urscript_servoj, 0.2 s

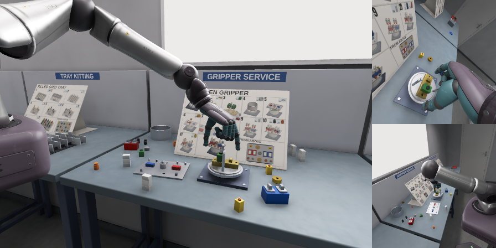R joints -30 65 -59 95 34 28 45, 573 -182 107, 0 0 -100, 27 -96 0, 59, tips 15 -3 125, 15 99 125, 6 43 75, -10 40 66, -21 39 60. Torso joints 785. Base. Camera 35 -445 311, 78 58 -23, 60 -80 1
servoj([-0.5250, 1.1275, -1.0343, 1.6659, 0.5985, 0.4904, 0.7913])
rq_move(99)
set_thumb([0.015, -0.003, 0.125])
set_index([0.015, 0.099, 0.125])
set_middle([0.006, 0.043, 0.075])
set_ring([-0.010, 0.040, 0.066])
set_little([-0.021, 0.039, 0.060])
set_torso([0.785])
set_base([0.000, 0.000, 0.0000])

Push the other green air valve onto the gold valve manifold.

servoj([-0.5554, 0.9639, -0.9641, 1.8005, 0.5678, 0.3412, 0.6155])
rq_move(140)
set_thumb([0.015, 0.008, 0.125])
set_index([0.015, 0.086, 0.126])
set_middle([0.006, 0.043, 0.074])
set_little([-0.021, 0.039, 0.059])
